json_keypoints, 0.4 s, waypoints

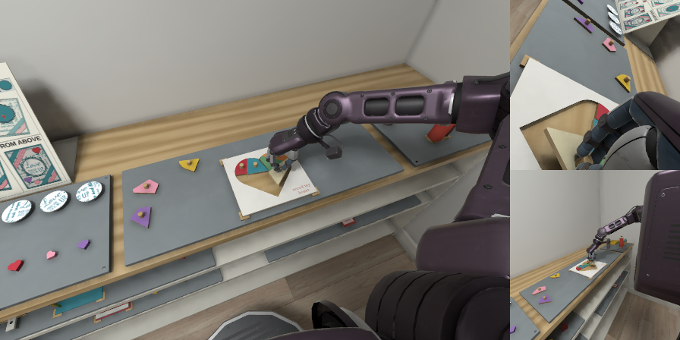R 441 -229 62, 1 1 -100, 42 91 2, 3, tips 13 30 104, 20 45 105, 5 47 106, -9 36 47, -18 35 43. Base. Head -22 52. Camera 120 -32 525, 57 -23 -79, -37 -93 0
{"arm": {"points": [439.1, -230.2, 182.0, 436.0, -239.5, 61.8, 445.7, -218.2, 62.2], "thumb": [12.5, 29.6, 104.0], "index": [20.3, 44.6, 104.7], "middle": [5.4, 46.7, 105.7], "ring": [-8.6, 36.4, 47.3], "little": [-18.4, 35.2, 42.8]}, "base": [0.0, 0.0, 0.000], "head": [-0.383, 0.908]}

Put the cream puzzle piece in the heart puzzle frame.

{"arm": {"points": [439.4, -236.3, 171.5, 437.0, -244.3, 51.3, 444.7, -225.9, 51.6], "thumb": [12.5, 39.0, 101.1], "index": [18.6, 41.1, 103.2], "middle": [4.8, 41.4, 102.3], "ring": [-8.7, 36.6, 47.2], "little": [-17.8, 34.4, 43.5]}, "base": [0.0, 0.9, 0.000]}
